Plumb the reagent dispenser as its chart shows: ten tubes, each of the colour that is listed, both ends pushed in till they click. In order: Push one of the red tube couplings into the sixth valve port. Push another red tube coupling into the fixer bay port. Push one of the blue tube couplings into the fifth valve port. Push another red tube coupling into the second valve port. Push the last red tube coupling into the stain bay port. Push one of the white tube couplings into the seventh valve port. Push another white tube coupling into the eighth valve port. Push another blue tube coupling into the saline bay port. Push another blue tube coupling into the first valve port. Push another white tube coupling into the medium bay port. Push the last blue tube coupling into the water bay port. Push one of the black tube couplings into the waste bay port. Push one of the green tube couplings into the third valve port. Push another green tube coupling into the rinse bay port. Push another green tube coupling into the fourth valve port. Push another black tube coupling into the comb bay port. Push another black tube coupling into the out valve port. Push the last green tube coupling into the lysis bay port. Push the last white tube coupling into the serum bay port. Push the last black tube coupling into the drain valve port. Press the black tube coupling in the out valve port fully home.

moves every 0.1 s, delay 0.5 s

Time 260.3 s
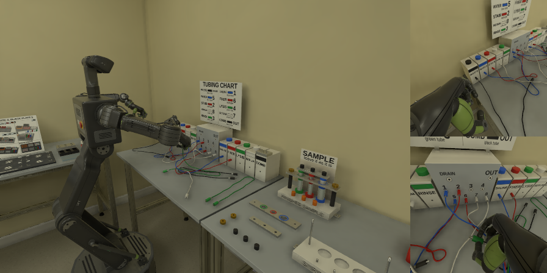C516 R462615594475587543597526504001t516535606i520557608m507545563r490543556l478542551e459565497 L368589697517590460408500461017t517476606i517431608m506456574r490460566l478461559e271548672

R518502512502525504500
R519502512503526503500
R521504514503524503500e500504529
R525508517502520503500e499503530
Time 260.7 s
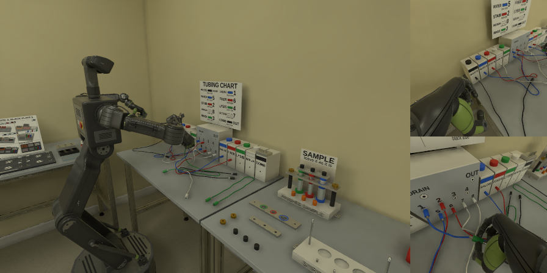C516 R470615600487585551589533468001t516535606i520557608m507545563r490543556l478542551e461568508 L368589697518590460408500461017t517476606i517431608m506456574r490460566l478461559e271548672

R526509518502514502500e498503528
R520508514501507500500
R512505508
R505502502
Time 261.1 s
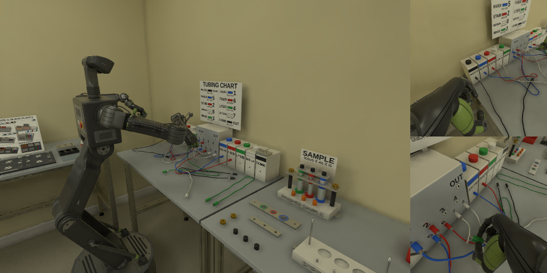C516 R479616606503583556569539439001t516535606i520557608m507545563r490543556l478542551e462570520 L368589697518590460408500461017t517476606i517431608m506456574r490460566l478461559e271547671

hold
hold
hold
hold
